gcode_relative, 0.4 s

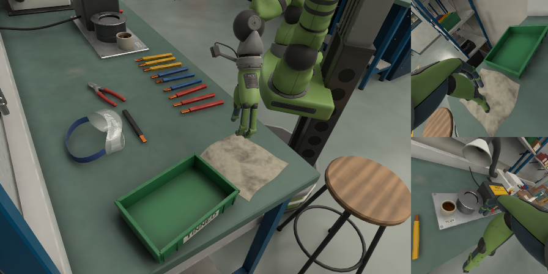R 682 34 216, 0 0 -100, 100 0 0, 118, tips 15 -28 141, 23 110 144, 6 110 144. L 243 672 115, 5 -5 -100, 43 -90 6, 45, tips 15 -11 147, 22 -69 142, 6 -73 143. Camera 251 1271 599, 9 -73 -68, -97 -20 9

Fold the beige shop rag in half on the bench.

T2 G91 G1 X-29.7 Y23.3 Z-22.4 A-0.3 B-0.1 C15.7 S38.8
T2 M100 (thumb) -0.1 -3.4 0.8
T2 M100 (index) 0.7 1.8 0.1
T2 M100 (middle) 1.0 0.6 0.0
